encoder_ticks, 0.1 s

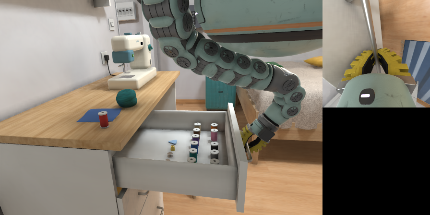R joints 114 13 26 5 49 -37 -73, 19 -145 623, 59 0 -81, -81 -1 -59, 1. Torso joints 493. Camera 129 534 1002, 24 -91 -33, -97 -23 -7
3342,2195,2338,2102,2608,1631,1216,1,493

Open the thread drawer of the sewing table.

3390,2209,2321,2102,2549,1632,1203,0,494
